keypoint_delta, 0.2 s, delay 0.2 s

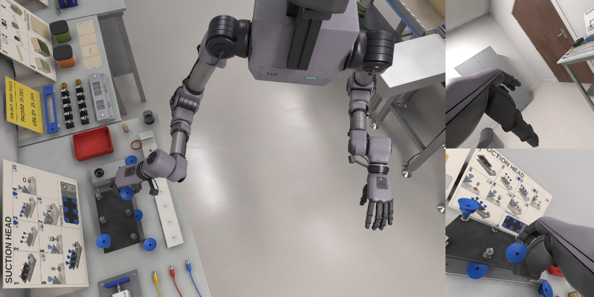R -327 1166 496, -18 98 -5, -98 -19 -2, 35, tips 10 21 124, 23 73 126, 5 70 125, -12 43 56, -28 40 51. L 487 1124 404, -6 87 -50, 10 50 86, 96, tips 15 12 123, 26 -105 124, 5 -106 125, -16 -106 122, -40 -102 103. Base. Camera 1306, 1 87 50, 100 -1 0

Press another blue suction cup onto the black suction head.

R461499496491486438521496451t502519495i500491499m500490497r500500500l500499501 L500500500500500500500500500 B500500500
